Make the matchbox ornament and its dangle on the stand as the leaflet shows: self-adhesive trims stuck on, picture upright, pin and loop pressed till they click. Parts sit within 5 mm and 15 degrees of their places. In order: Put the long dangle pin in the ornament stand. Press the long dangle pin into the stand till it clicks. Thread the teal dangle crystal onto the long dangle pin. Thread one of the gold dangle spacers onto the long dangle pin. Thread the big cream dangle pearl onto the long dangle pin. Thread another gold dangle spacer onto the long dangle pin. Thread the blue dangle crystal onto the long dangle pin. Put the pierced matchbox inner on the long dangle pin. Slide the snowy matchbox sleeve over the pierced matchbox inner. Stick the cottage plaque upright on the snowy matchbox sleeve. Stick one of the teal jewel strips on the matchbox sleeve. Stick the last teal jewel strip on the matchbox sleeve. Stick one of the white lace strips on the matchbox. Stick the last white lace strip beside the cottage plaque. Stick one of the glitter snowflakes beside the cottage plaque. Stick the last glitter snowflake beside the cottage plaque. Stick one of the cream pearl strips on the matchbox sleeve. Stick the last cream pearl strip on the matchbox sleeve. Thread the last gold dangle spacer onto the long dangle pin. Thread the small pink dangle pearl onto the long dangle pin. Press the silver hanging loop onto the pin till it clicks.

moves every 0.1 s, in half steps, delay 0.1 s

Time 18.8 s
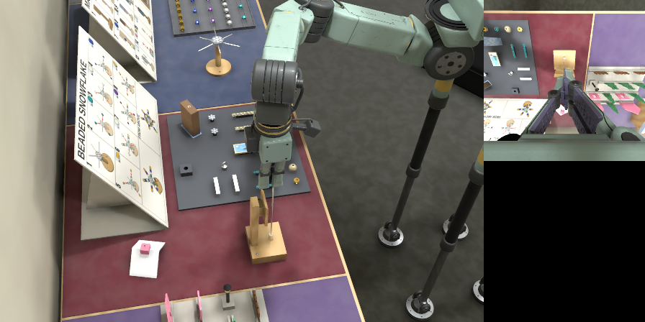C549 R512719428500600500517500402000e532686512

R512512543500500500524
R516544566
R521562581
R523570586
R523570586
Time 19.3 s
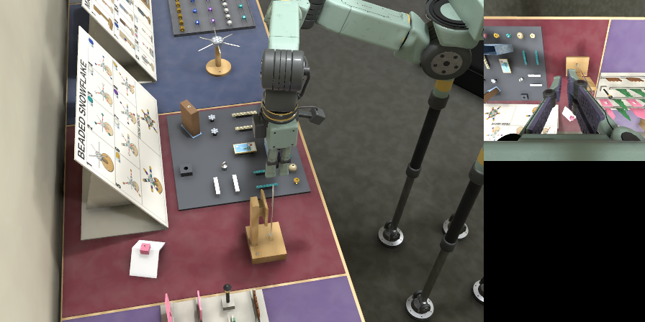C549 R516730445499600500517500402018e530691532

R523570586
R522570589
R521568587
R522572588
R524572588
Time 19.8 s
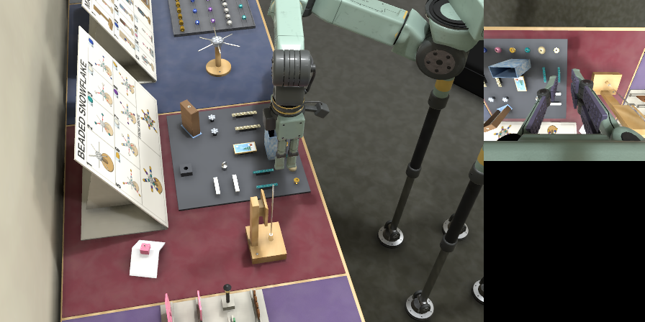C549 R522748468499600500517500402024e533702557

R523568586
R522566583
R520562576
R515548557
R509530538
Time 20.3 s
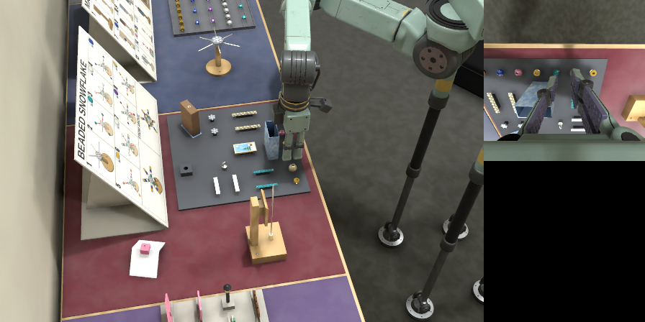C549 R527765488500600500517500401024e542712577

R504514517
R502504507
hold
hold
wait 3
R501512498
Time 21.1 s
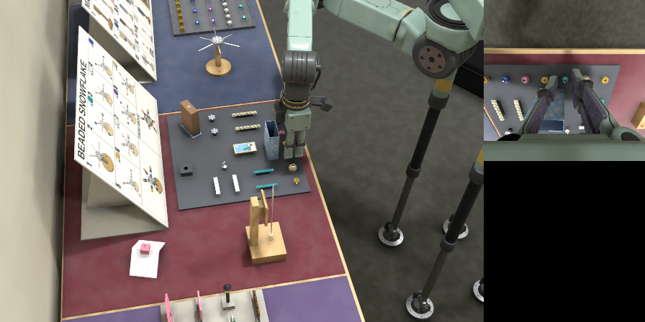C549 R528766490500600500517500402024e543713579

R501524498
R501526498
R500522500
R500514500
R500508500
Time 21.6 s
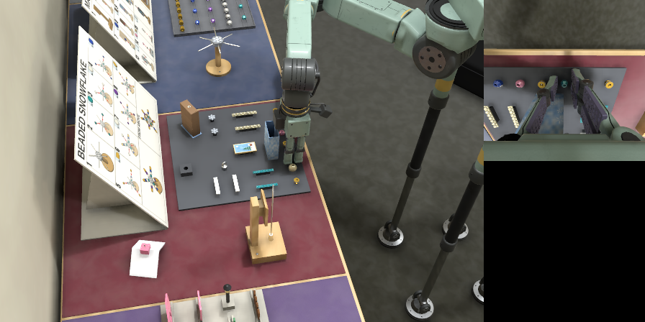C549 R528772490500600500517500402024e543715579

hold
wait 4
R500502500500500500490
R500502500500500500490
R500502500500500500490
R500502500500500500490
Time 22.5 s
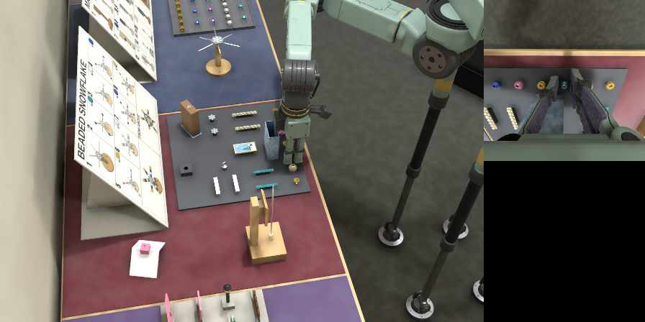C549 R528772490500600500517500402014e543715579

hold
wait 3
R500492500
R500482500
R499464497
R497450490500498500500
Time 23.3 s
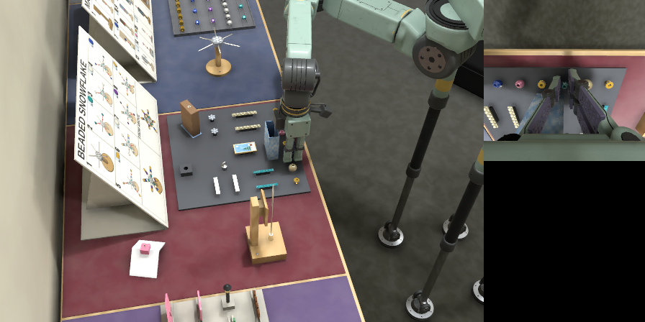C549 R528770490500600500517500402013e543713579

R492438469500494500500
R488428448500490500500
R485420432500486500500
R483418427500486500500
R483416425500486500500
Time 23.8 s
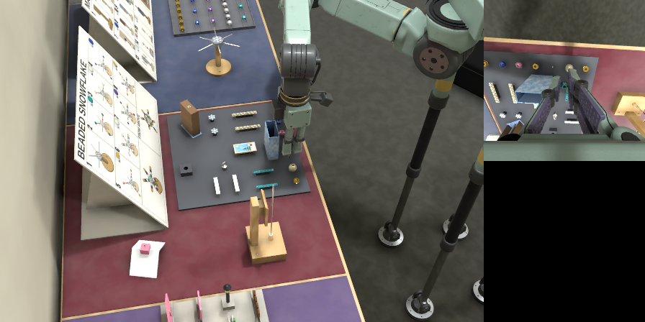C549 R525751479500600500525500403013e536703565

R483418427500486500500
R483420427500486500500
R483418425499486502500
R482426425499486502500
R481436420500486500500
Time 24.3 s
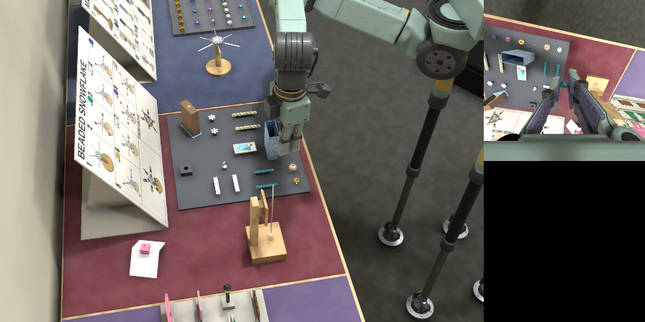C549 R521730459500600500537500407013e531692543

R477448414500486500500
R476460410499488502500
R473474407499490502500
R476486412499492502500
R481494431499494502500
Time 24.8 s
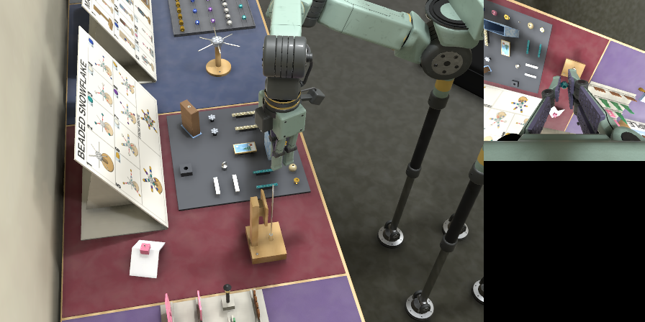C549 R515718436501600501547500412013e531687517

R485498454499496504500
R491502477
hold
hold
hold
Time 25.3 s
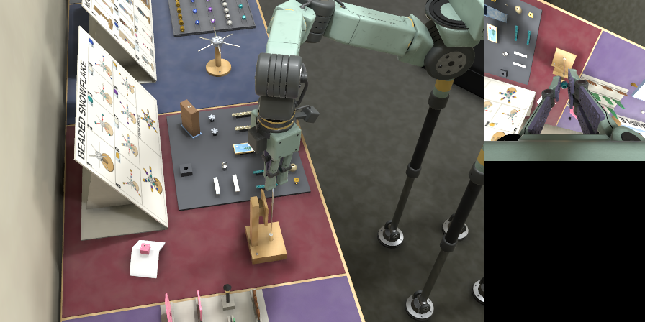C549 R513718428500600500550500413013e532686511

hold
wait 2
R504504501
R505508504
R509514505
R510518508
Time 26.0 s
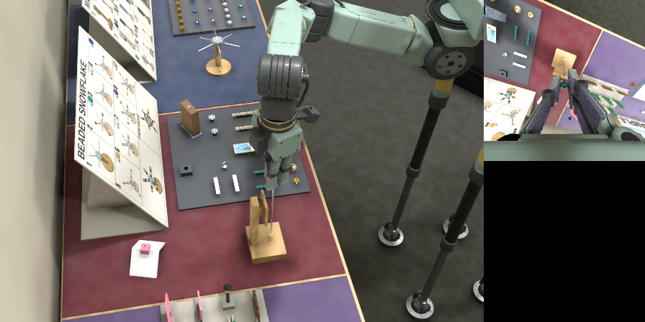C549 R513719428499600500550500413013e532687512

R507522505
R502524501
R500526500497500503500
R502528501495500509500
R502524501488500519500
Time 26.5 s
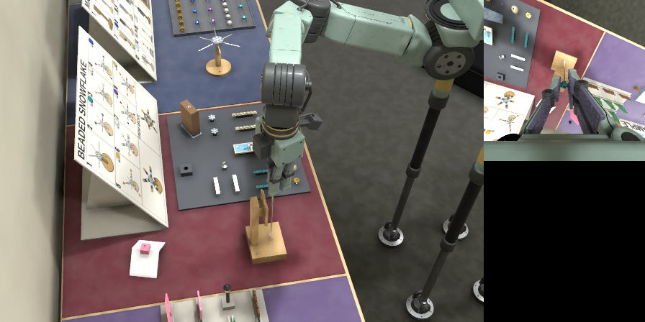C549 R514725429498600499549500413013e530690516

R504518501485500529500
R504516501482498532500
R504516501482498532500
R502518501482500532500
R504522501482500532500
